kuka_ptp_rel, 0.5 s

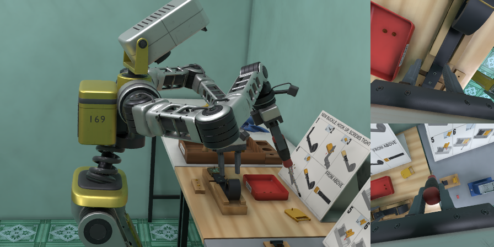R joints 105 63 -81 123 -96 93 -116, 431 -245 1096, 44 -2 -90, -8 -100 -1, 28. L joints 89 41 -104 117 -100 67 0, 389 101 883, 8 -16 -98, -97 -22 -4, 48. Torso joints 410. Base. Camera -74 -1634 1528, 16 95 -26, 99 -15 6

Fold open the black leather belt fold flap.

R: PTP_REL {A1 -0.06, A2 0.02, A3 -0.04, A4 0.06, A5 -0.08, A6 -0.06, A7 0.04}
R: GRIP(18.3)
L: PTP_REL {A1 -3.00, A2 0.36, A3 -3.19, A4 -0.38, A5 -0.66, A6 -3.58, A7 -10.75}
